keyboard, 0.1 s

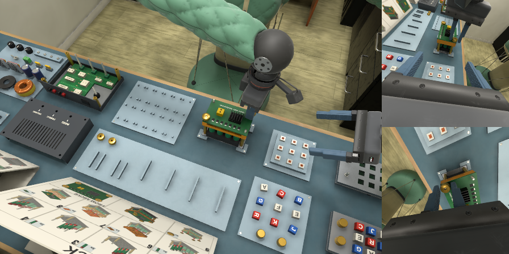R 156 604 413, 0 100 0, -50 0 -87, 26. L 293 562 319, -85 41 34, 38 0 93, 96. Base. Camera 698, -1 86 52, 100 1 0

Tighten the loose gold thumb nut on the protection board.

R> f1 x26
